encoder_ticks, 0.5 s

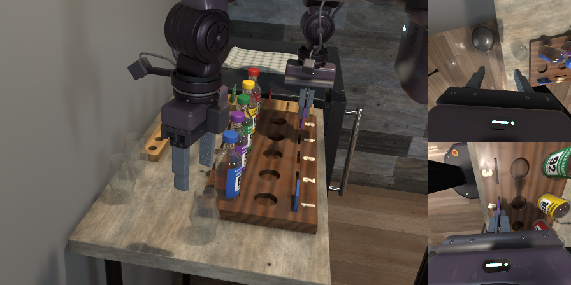R joints 105 33 -112 134 -71 0 99, 308 -105 967, 0 -1 -100, 100 0 0, 4. L joints 126 60 -127 100 -82 16 110, 473 353 1057, 0 0 -100, -27 -96 0, 66. Torso joints 781. Base. Camera 351 894 1414, 15 -86 -49, -98 -19 4
3248,2426,768,3574,1235,2047,3170,4,3484,2731,607,3190,1111,2230,3303,66,781,0,0,2048

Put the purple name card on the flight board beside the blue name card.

3234,2169,795,3431,1273,2083,3291,0,3485,2731,608,3191,1110,2231,3304,66,780,0,0,2048
